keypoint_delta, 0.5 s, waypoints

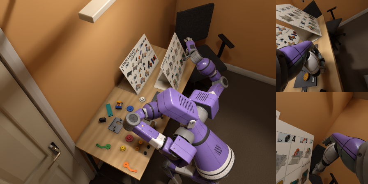R 365 1256 1330, -7 77 64, -8 -64 76, 96, tips 15 -12 123, 21 106 124, 4 106 125, -13 107 122. L 205 1479 889, 0 100 0, -21 0 -98, 4, tips 18 -33 106, 18 -59 108, 7 -45 63, -10 -43 56. Base. Camera 1495, -1 82 58, 100 2 0

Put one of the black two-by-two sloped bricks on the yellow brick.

R500500500502500500498500500t500500500i500500500m500500500r500500500 L473472503501501504499501495t500495498i501507496m500501500r500500500 B500500500
